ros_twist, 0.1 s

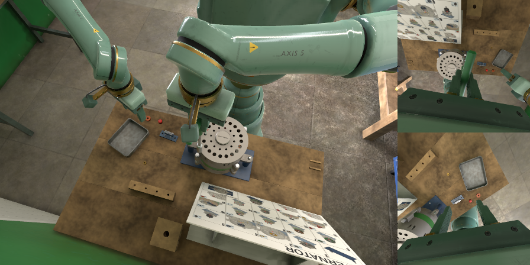R 404 -297 982, 0 0 -100, -41 -91 0, 58. L 465 -76 1138, 0 0 -100, -14 -99 0, 14. Base. Camera 675 -20 1574, -40 -11 -91, -28 96 0

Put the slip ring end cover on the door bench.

right_twist: {linear: {x: 0.000, y: 0.000, z: 0.000}, angular: {x: 0.00, y: 0.00, z: 0.00}}
right_gripper: {position: 0.058}
left_twist: {linear: {x: 0.001, y: 0.050, z: 0.001}, angular: {x: -0.08, y: 0.02, z: -2.09}}
left_gripper: {position: 0.000}
cmd_vel: {linear: {x: 0.000, y: 0.000}, angular: {z: 0.00}}
